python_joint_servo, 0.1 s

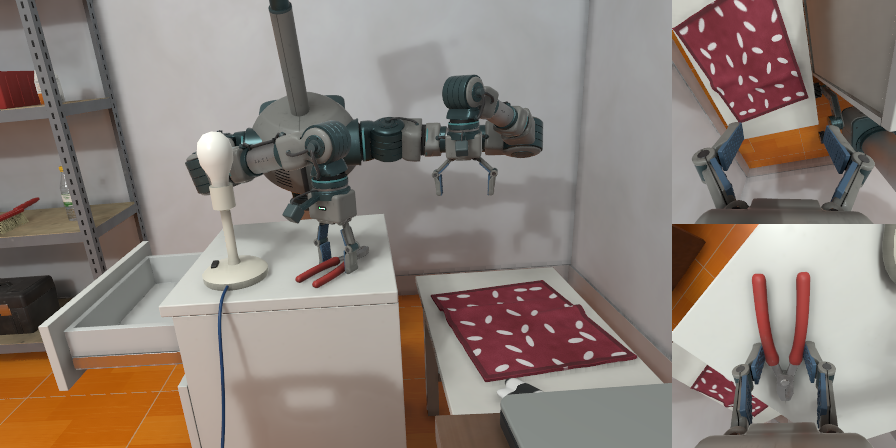R joints 125 -7 -76 54 84 -102 99, 646 101 693, 0 0 -100, -62 -79 0, 49. L joints 100 80 -39 127 104 -115 32, 427 378 739, -1 1 -100, -29 -96 -1, 96. Torso joints 13. Base. Camera 1443 160 1031, -95 -7 -32, -4 99 -9
right.servo_j([2.181, -0.128, -1.329, 0.947, 1.463, -1.782, 1.735])
right.gripper.move(0.049)
left.servo_j([1.746, 1.392, -0.689, 2.216, 1.816, -2.015, 0.552])
left.gripper.move(0.096)
torso.move(0.013)
base.move(0.000, 0.000, 0.000)

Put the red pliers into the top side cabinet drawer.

right.servo_j([2.190, -0.133, -1.322, 0.936, 1.467, -1.794, 1.730])
right.gripper.move(0.039)
left.servo_j([1.749, 1.392, -0.686, 2.216, 1.819, -2.017, 0.553])
